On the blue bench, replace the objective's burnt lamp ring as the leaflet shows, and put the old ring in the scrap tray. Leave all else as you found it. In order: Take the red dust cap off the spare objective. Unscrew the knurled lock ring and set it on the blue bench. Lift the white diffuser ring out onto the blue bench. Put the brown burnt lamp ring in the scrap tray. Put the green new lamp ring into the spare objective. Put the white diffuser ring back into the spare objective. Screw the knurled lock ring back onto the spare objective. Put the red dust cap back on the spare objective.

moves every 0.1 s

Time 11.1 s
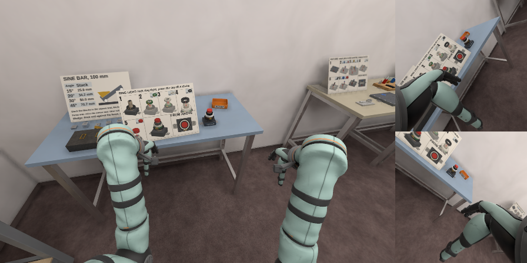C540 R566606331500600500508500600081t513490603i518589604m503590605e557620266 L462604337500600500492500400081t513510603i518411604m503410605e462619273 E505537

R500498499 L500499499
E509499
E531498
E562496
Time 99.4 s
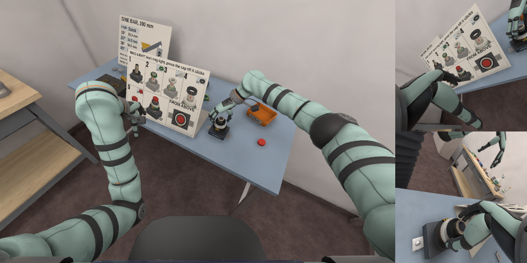C553 R527628365499600500400499493053t513506604i518572606m503572606e583573306 L453599336500600500500500400081t513510603i518411604m503410605e454615272 E500550

R500497500500532500500
R501498499500541499500
R501499498500546500500
R499499499500549501500
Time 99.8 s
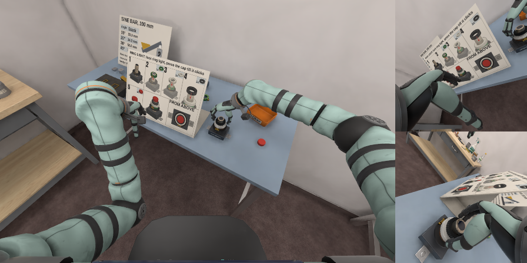C553 R527628366501600500413501549053t513506605i518572606m503572606e595570302 L453599336500600500500500400081t513510603i518411604m503410605e454615273 E500550

R498499498500549501500
R498498499500549500500
R499498500501551500500
R500498500501552500500
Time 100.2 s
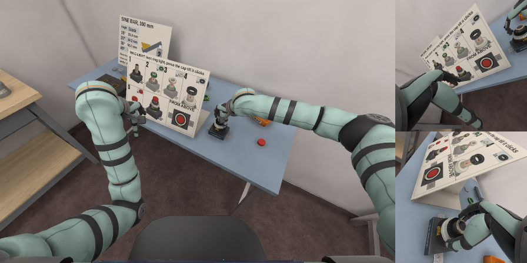C553 R527628366500600499471501596053t513506605i518572606m503572606e595570302 L453599336500600500500500400081t513510603i518411604m503410605e454615273 E500550

R500498500501551499500
R499498500500549499500
R500498499500543499500
R500499499500535498500
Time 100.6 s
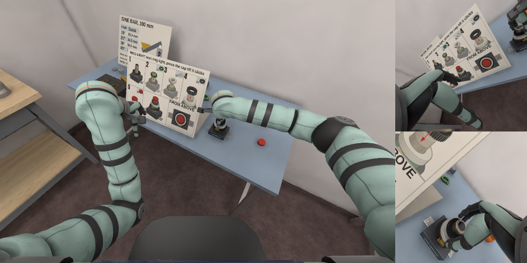C553 R527628366498600500542501591053t513506605i518572606m503572606e582575306 L453599336500600500500500400081t513510603i518411604m503410605e454615273 E500550

R500499499500526498500e475501506
R500498498500518499500
R500498498500510499500
hold
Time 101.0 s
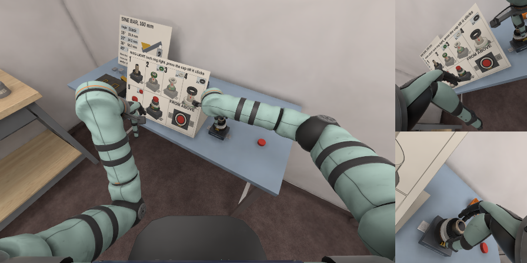C553 R527628366499600501567500574053t513506605i518572606m503572606e575576307 L453599336500600500500500400081t513510603i518411604m503410605e454615272 E500550

hold
Rt500502500i500499500m500498500
Rt500506500i500496500m500495500
Rm500495500
Rt500505500i500496500m500495500
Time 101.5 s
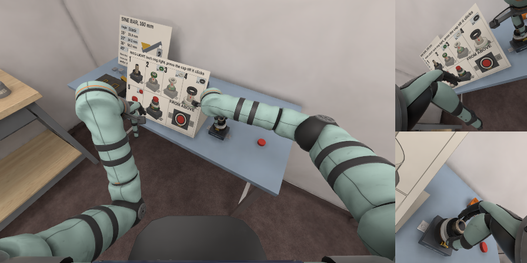C553 R527628366500600500567500574048t513509605i518570606m503569606e574576307 L453599336500600500500500400081t513510603i518411604m503410605e454615273 E500550

Rt500504500i500495500m500494500
Rt499504500i500495500m500494500
Rt499504500i500495500m500494500
Rt500502499i500498499m500498499
Rt501510499i500494499m500496499
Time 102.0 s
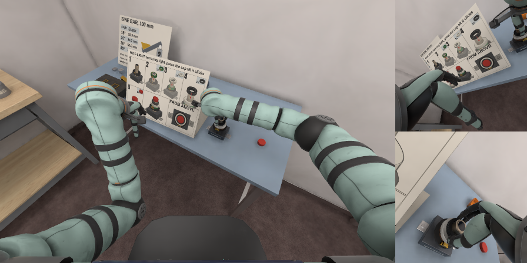C553 R527628366500600500567500574039t513513604i518565605m503564606e574576307 L453599336500600500500500400081t513510603i518411604m503410605e454615272 E500550

Rt501518497i499489498m500494498
Rt501521496i499487498m500493498
Rt501521495i499486497m500491497
hold
Rt501518496i500488498m501492498
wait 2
R500498499500494500500
R500498499500486500500
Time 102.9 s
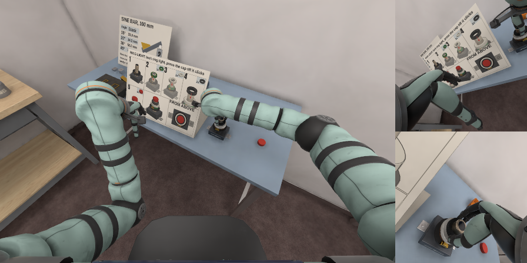C553 R527628366500600500566500575037t513515604i518564605m503563605e575576307 L453599336500600500500500400081t513510603i518411604m503410605e454615272 E500550

R500498498500476500500
R500498498500468500500
R499498499500462500500t502520496i499486498
R499498499500457500500t502521495i499486497m500491498
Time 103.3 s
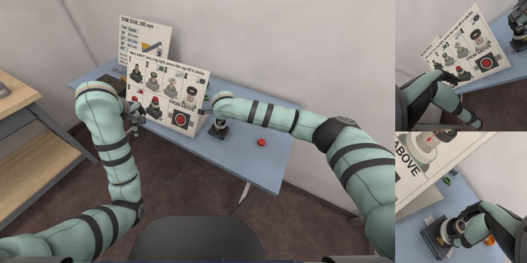C553 R527628366500600500523500597036t513515604i518564605m503563605e586574305 L453599336500600500500500400081t513510603i518411604m503410605e454615272 E500550

R499498498500454501500e529488492
R499499498500452501500
R499499498500452500500
R499498498500452500500
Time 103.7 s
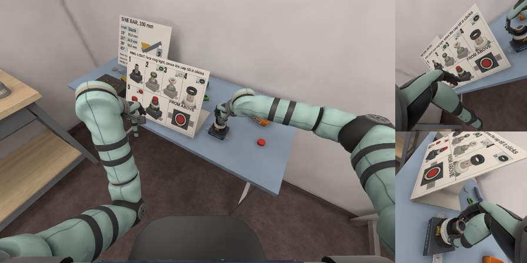C553 R526628366501600500453500588036t513515604i518564605m503563606e596569302 L453599336500600500500500400081t513510603i518411604m503410605e454615272 E500550

R499498498500452501500
R500499499500453501500
R500499499500455500500
R499498499500458500500
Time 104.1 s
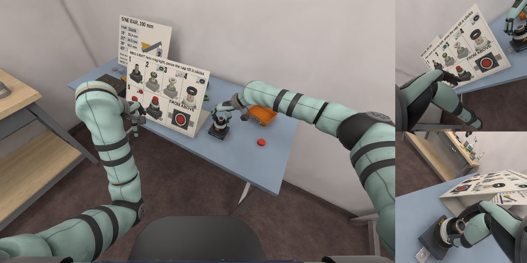C553 R527628366500600501410500544036t514515604i518564605m503563606e593569303 L453599336500600500500500400081t513510603i518411604m503410605e454615272 E500550

R499498498500464501500
R499498498500471501500
R499497499500479500500
R499496498500487499500
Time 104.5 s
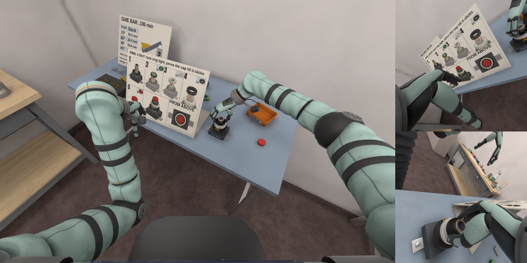C553 R527628365498600500400498492036t514515604i518564605m503563606e583572306 L453599336500600500500500400081t513510603i518411604m503410605e454615272 E500550

R499496498501494499500
Rt499521495
hold
R499497498500500500500
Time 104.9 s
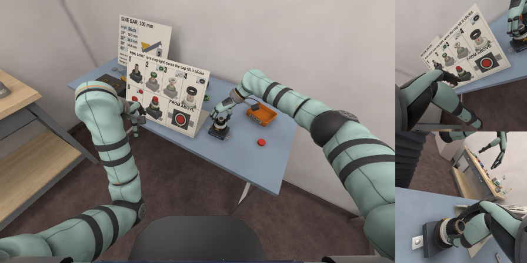C553 R527628365499600501401499486036t514514604i518564605m503563606e582571307 L453599336500600500500500400081t513510603i518411604m503410605e454615272 E500550

hold
hold
R499498498
hold
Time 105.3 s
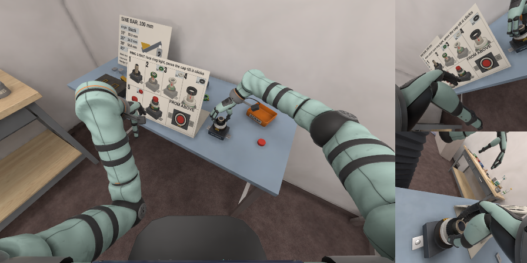C553 R527628365499600501401499487036t513514604i518564605m503563606e581572307 L453599336500600500500500400081t513510603i518411604m503410605e454615272 E500550

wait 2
Rt500515497i500490498m501494498
Rt500504500i500497500m500498500
Rt500499500i500501500m500501500
Rt500499500i500502500m500502500
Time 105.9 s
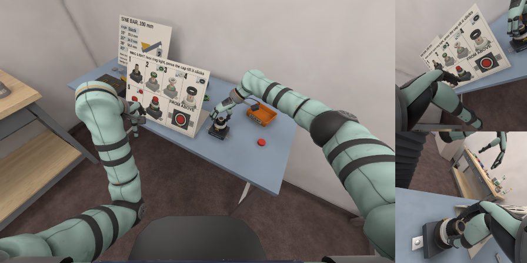C553 R526628365499600501401499486039t513512605i518564605m503563606e582572307 L453599336500600500500500400081t513510603i518411604m503410605e454615272 E500550

Rt500499500i500502500m500502500
Rt500499500i500503500m500503500
Rt500495500i500506500m500507500
Rt500496500i500504500m500506500
Rt500498500
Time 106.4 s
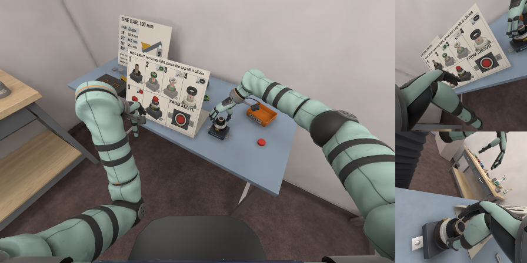C553 R527627365499600501401499486049t513508605i518570605m503569606e582572307 L453599336500600500500500400081t513510603i518411604m503410605e454615272 E500550

Rm501501499
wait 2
R500498499500509500500
R500497499500520500500
R501498499500531500500
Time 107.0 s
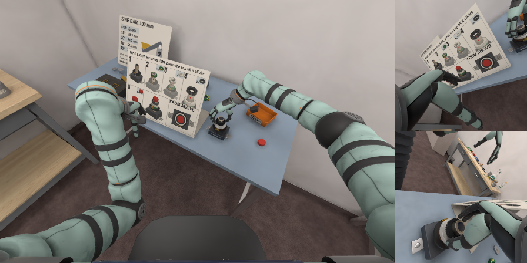C553 R527627365499600501400499501049t513508605i518570605m504570605e586572306 L453599336500600500500500400081t513510603i518411604m503410605e454615272 E500550

R501499499500539500500
R500499499500544500500
R499499499500546500500
R498499498500546501500
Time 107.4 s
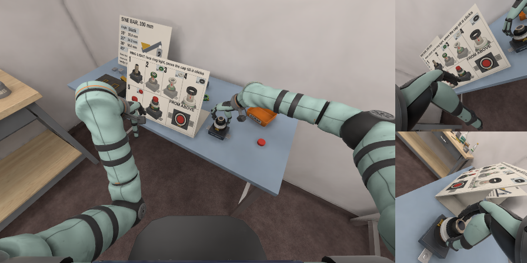C553 R527628366501600500421501562049t513508605i518570605m504570605e596566303 L453599336500600500500500400081t513510603i518411604m503410605e454615273 E500550

R498498498500546501500
R499498499501547500500
R500499500501549500500
R500499500500550500500
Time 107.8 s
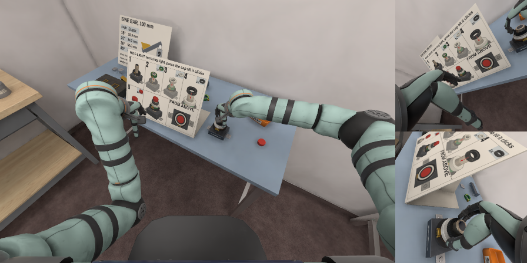C553 R527628366499600500482500598049t513508605i518570605m504570605e594568303 L453599336500600500500500400081t513510603i518411604m503410605e454615273 E500550

R500499499500550499500
R499498499500548498500e464507511
R499498499500544498500
R500498499500538498500
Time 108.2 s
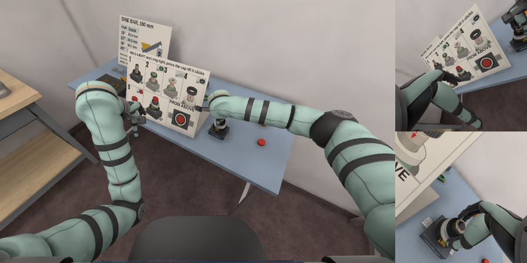C553 R527628366499600500552500586049t513508605i518570605m504570605e580572308 L453599336500600500500500400081t513510603i518411604m503410605e454615273 E500550

R500498499500531499500
R500499498500524499500
R500499498499517499500
R500499498499510499500
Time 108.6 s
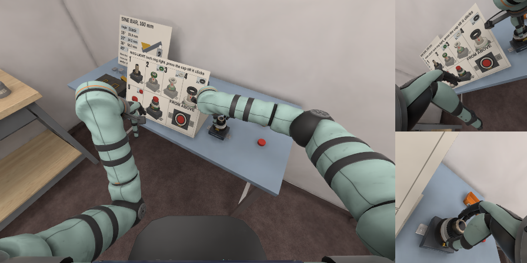C553 R527628366499600500580500560049t513508605i518570605m504570605e570573309 L453599336500600500500500400081t513510603i518411604m503410605e454615272 E500550

hold
hold
Rt500501500i500499500m500499500
Rt500505500i500495500m500495500
hold
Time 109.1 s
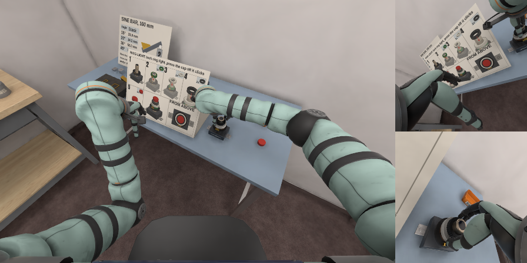C553 R527628366500600500582500558049t513508605i518570605m504570605e569573309 L453599336500600500500500400081t513510603i518411604m503410605e454615272 E500550

Ri500495500m500495500
R500498499t500504500i500499500m500495500
Rt500504500m500495500
Rt500501500i500501500m500501500
Rt500505499i500495499m500499499
Rt501513498i500490499m500496499
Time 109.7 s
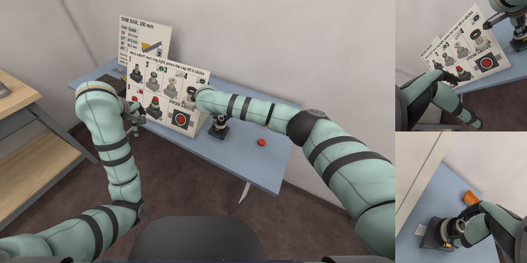C553 R527628366500600500582500558039t513514605i518566605m504565605e569573309 L453599336500600500500500400081t513510603i518411604m503410605e454615272 E500550

Rt501520495i499485497m500492498
Rt501518496i499487498
Rt501514498i499490499m500494499
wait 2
Rt501514497
hold
R500498499500495500500
R500498499500487500500
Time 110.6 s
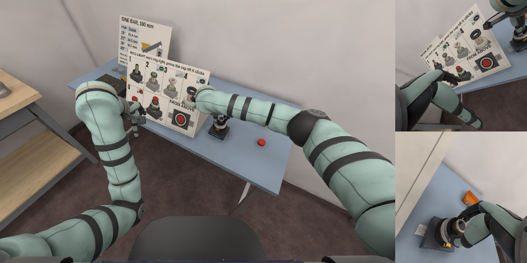C553 R527628366500600500580500560037t513515604i517565606m503564605e569573309 L453599336500600500500500400081t513510603i518411604m503410605e454615272 E500550

R500498498500477500500e520497498
R500498499500469500500
R500498499500462501500i500489498
R500498498500456501500
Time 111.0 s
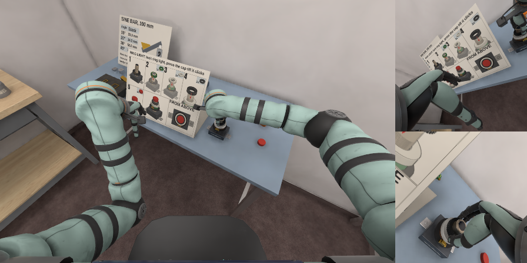C553 R527628366500600500545500589037t513515604i517565606m503564605e581572307 L453599336500600500500500400081t513510603i518411604m503410605e454615273 E500550

R500498499500452500500t501517497i500488498m500493499e535492490
R500498499500450500500t501519496i500487497m500493498
R500498499500451501500t501521495i500486497
R499499498500450501500m501493498
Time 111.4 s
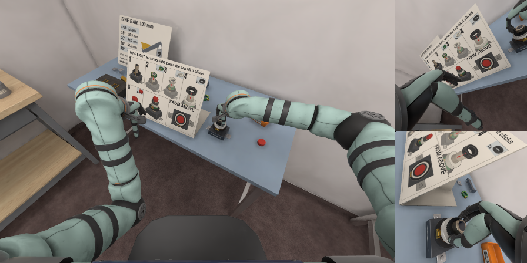C553 R527628366501600500481500598036t513515604i518564605m503563605e594568303 L453599336500600500500500400081t513510603i518411604m503410605e454615273 E500550

R499499498499451501500
R500499499499452501500t503520495
R500499500500454501500
R500498499500455500500
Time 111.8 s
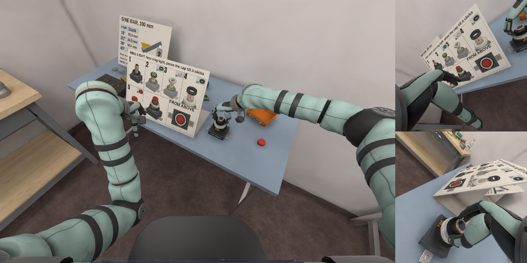C553 R527628366501600501415500552036t513515604i518564605m503563605e595566303 L453599336500600500500500400081t513510603i518411604m503410605e454615273 E500550

R499498499500457501500
R499498498500460501500
R499497498500467500500
R499497498500474500500
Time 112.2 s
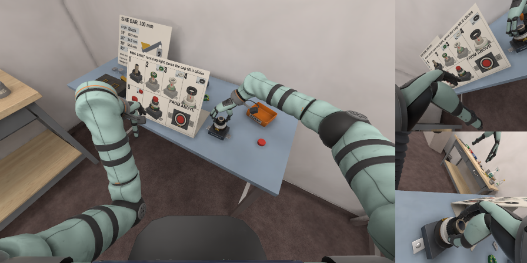C553 R527628365499600501400499495036t513515604i518564605m503563605e584571306 L453599336500600500500500400081t513510603i518411604m503410605e454615272 E500550

R499496498500481500500
R499496498500488499500
R499496497500493499500
hold
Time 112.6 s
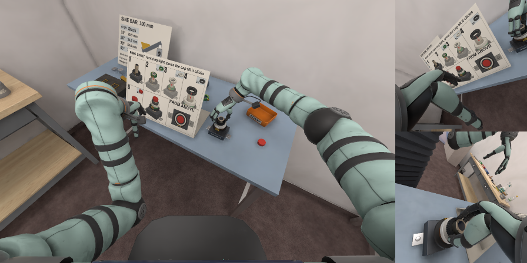C553 R527628365499600500403499474036t513515604i518564605m503563605e577570308 L453599336500600500500500400081t513510603i518411604m503410605e454615272 E500550

hold
hold
hold
R499498498500500500500
hold
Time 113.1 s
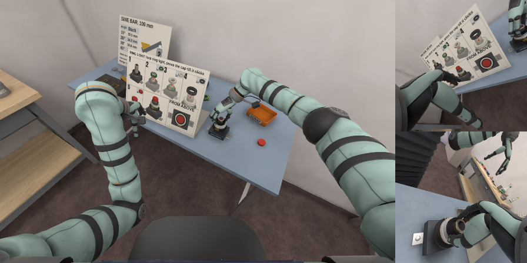C553 R527628365499600500404499474036t513515604i518564605m503563605e577571308 L453599336500600500500500400081t513510603i518411604m503410605e454615272 E500550

hold
hold
R499498498
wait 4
Rt500521495
hold
hold
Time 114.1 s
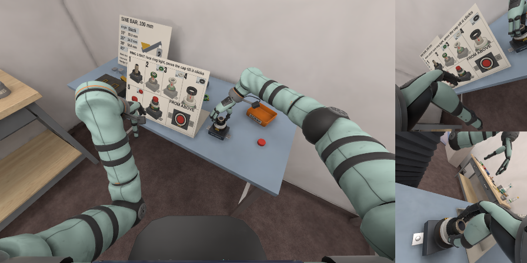C553 R527628365499600500404499474036t513515604i518564605m503563605e577571309 L453599336500600500500500400081t513510603i518411604m503410605e454615272 E500550

hold
Rt500510498i499493499m500496499
Rt501500500i500500501m500499500
Rt500499500i500501500m500501500
Rt500499500i500502500m500502500
Rt500499500i500502500m500503500
Rt500498500i500503500m500503500
Rt500495500i500504500m500505500
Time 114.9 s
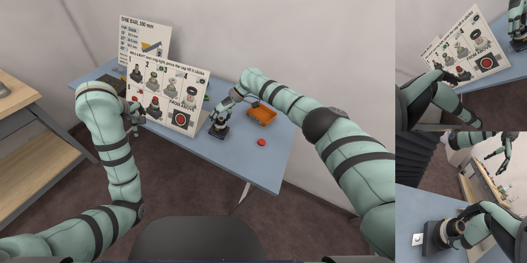C553 R527628365499600500403499474043t513511604i518567606m503566605e577571309 L453599336500600500500500400081t513510603i518411604m503410605e454615272 E500550

Rt500496500
Rt500498500
hold
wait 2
R500497498500510500500
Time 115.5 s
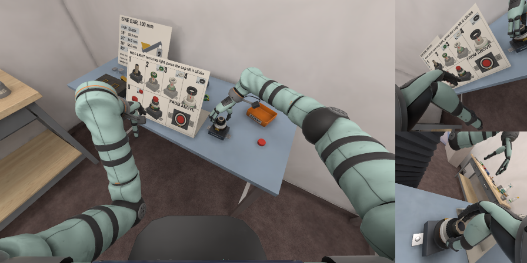C553 R526628365499600500403499476049t513508604i518570606m503570605e577571309 L453599336500600500500500400081t513510603i518411604m503410605e454615272 E500550

R500497498500521500500
R500497499500532500500
R500498499500542500500
R500498499501547500500
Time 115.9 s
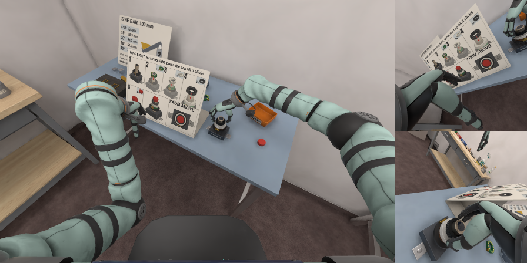C553 R527627366501600500405501530049t513508604i518570606m503570605e590570304 L453599336500600500500500400081t513510603i518411604m503410605e454615272 E500550

R500499499501548500500
R499499498500547501500
R498499498500546501500e503501498
R498498499500547501500
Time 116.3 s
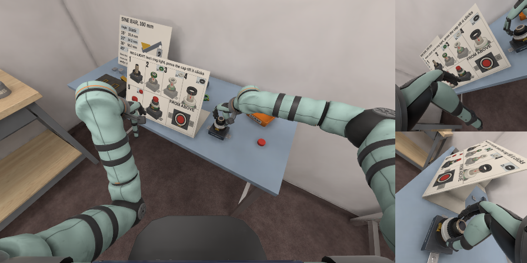C553 R527628365501600499440501580049t513508604i518570606m503570605e597565303 L453599336500600500500500400081t513510603i518411604m503410605e454615273 E500550

R499498500501550501500
R500498500501553500500
R500498501501553499500
R499498500500550498500
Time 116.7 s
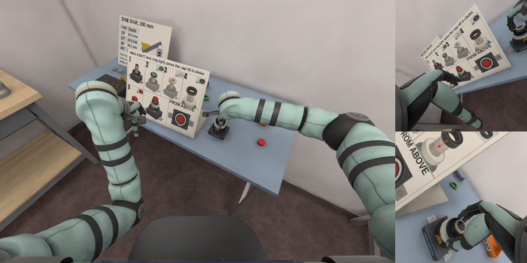C553 R527628366499600500524500597049t513508604i518570606m503570605e588571305 L453599336500600500500500400081t513510603i518411604m503410605e454615273 E500550

R499498499500546499500
R499499498500540499500e464503509
R500499498500534498500
R501498498500527498500
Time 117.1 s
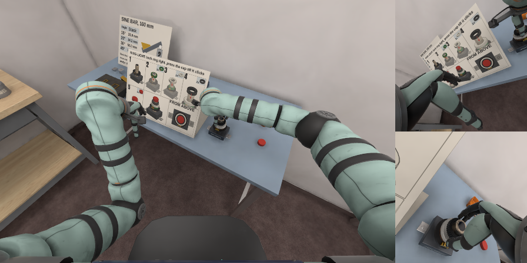C553 R527628366499600501570500572049t513508604i518570606m503570605e574573308 L453599336500600500500500400081t513510603i518411604m503410605e454615272 E500550

R500498498499519499500
R500499498499511500500
hold
hold
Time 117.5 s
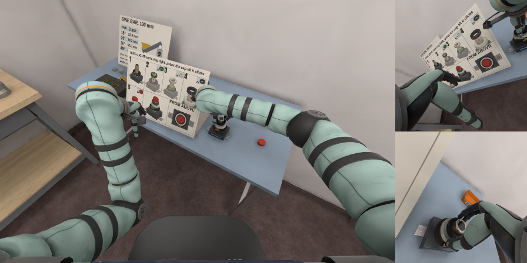C553 R527628366499600500582500557049t513508604i518570606m503570605e569574309 L453599336500600500500500400081t513510603i518411604m503410605e454615272 E500550

R500498499t500501500m500499500
Rt500506500i500496500m500495500
hold
Ri500495500m500495500
Rt500504500i500495500m500495500
Rt500499500i500494500m500498500
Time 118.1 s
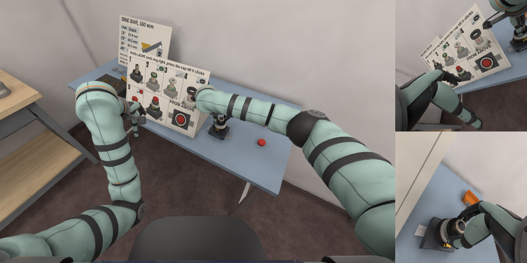C553 R527628366500600500582500557040t513512604i518565606m503565605e569573309 L453599336500600500500500400081t513510603i518411604m503410605e454615272 E500550

Rt500505499i500496499
Rt501513498i499492498m500497499
Rt502521496i499488497m500494498
Rt501515498i499492499m500496499
Rt500513498
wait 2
R500498498500493500500i500491498
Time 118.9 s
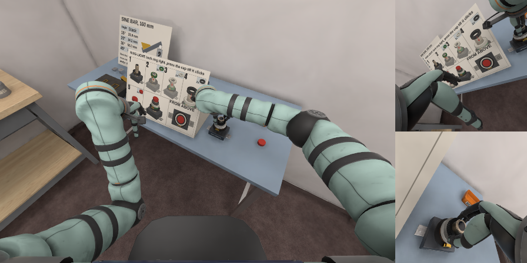C553 R527628366500600500581500559037t513514604i518564605m503564605e569573309 L453599336500600500500500400081t513510603i518411604m503410605e454615272 E500550

R500498498500484500500
R500498499500474500500
R501498499500466500500
R501498499501460500500t500515497i499490498m501495498
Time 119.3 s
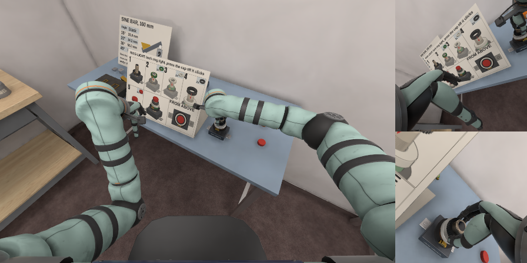C553 R527628366500600500548500588037t513514604i518564605m503564605e578574308 L453599336500600500500500400081t513510603i518411604m503410605e454615272 E500550

R501498499501455500500t500517496i499489498m501494498e537492491
R500498498500452500500t501519496i499487498
R500498499500450501500
R500498499500449501500m500493499
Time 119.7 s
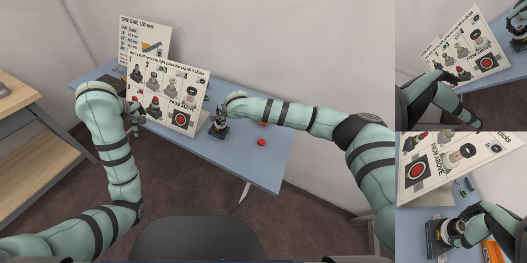C553 R526628366501600500476500597037t512514604i518564605m504564605e592570303 L453599336500600500500500400081t513510603i518411604m503410605e454615273 E500550

R500498498499450501500
R501498498499451501500
R501498499500453501500
R501498500501454501500
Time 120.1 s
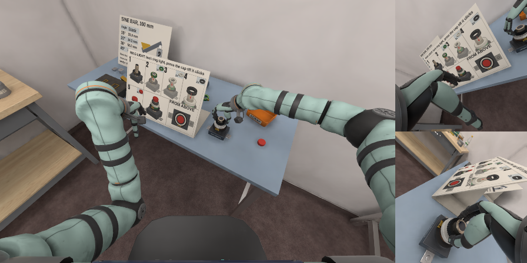C553 R527628365501600500417501556037t512515604i518564605m503564605e597566303 L453599336500600500500500400081t513510603i518411604m503410605e454615272 E500550

R500498500500455501500
R500498499500458501500
R500498499500462501500
R499498499499469500500
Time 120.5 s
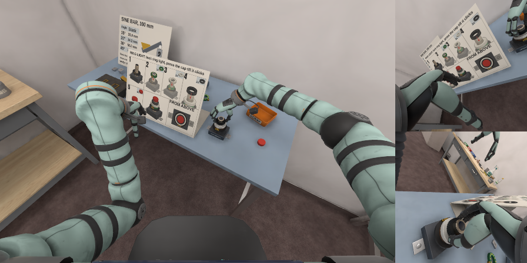C553 R527628365499600501400499498037t512515604i518564605m503564605e587571306 L453599336500600500500500400081t513510603i518411604m503410605e454615273 E500550

R499497498499477500500
R499496498500483500500
R499497498500489500500
R499497499500494500500t501513498i500491499m500495499
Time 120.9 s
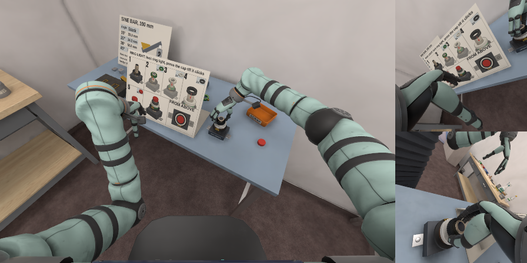C553 R527627365499600500403499475037t512515604i518564605m503564605e579571308 L453599336500600500500500400081t513510603i518411604m503410605e454615272 E500550

Ri500492498
Ri500491498m500495498
Rm500496499
Ri499492499
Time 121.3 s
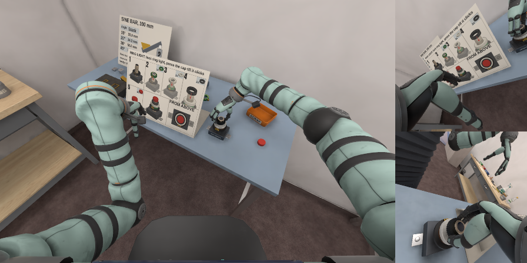C553 R527627365499600501403499474037t513514604i518563605m503564605e577571309 L453599336500600500500500400081t513510603i518411604m503410605e454615272 E500550

hold
hold
hold
hold
R499497498
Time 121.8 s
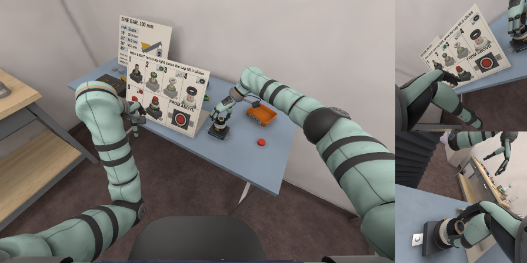C553 R527627365499600501403499474037t513514604i518564605m503564605e577571309 L453599336500600500500500400081t513510603i518411604m503410605e454615272 E500550

R499495498
R499494499
R499494499
R499494499t500515497
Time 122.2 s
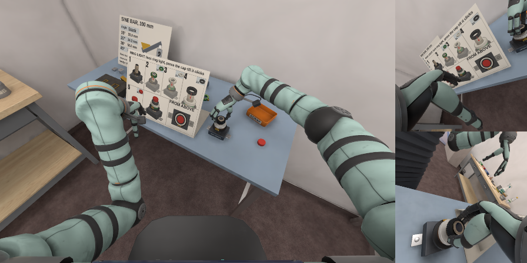C553 R527626365499600501403499474037t513514604i518564605m503564605e578570309 L453599336500600500500500400081t513510603i518411604m503410605e454615272 E500550

R499493499t501517497i500490498m501495498
R499493499t500515497i500491498
R499493499t500517497i499490498
R499493499t501519496i499489498m500494499
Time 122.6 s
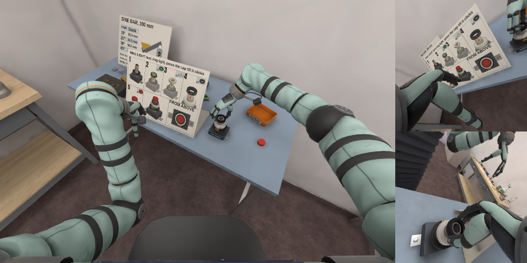C553 R527624365499600501403499474037t513514604i518563605m504563605e578569309 L453599336500600500500500400081t513510603i518411604m503410605e454615272 E500550

R499493498t501520496
R499493498
R500493499t501517496i499490498m500495498
R500493499t501513498i499492499m500496499
